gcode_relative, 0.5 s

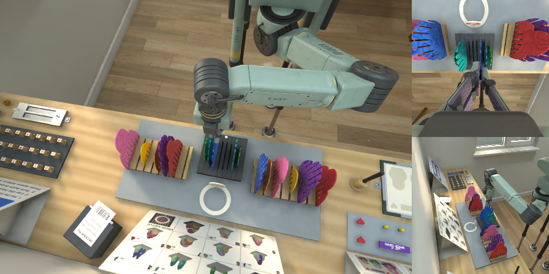R 609 -124 1015, 1 1 -100, 1 -100 -1, 2. Camera 870 -55 1650, -36 -14 -92, -22 97 -6

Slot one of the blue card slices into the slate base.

G91 G1 X-0.2 Y-0.2 Z-7.7 A0.0 B0.0 C0.0 S0.0
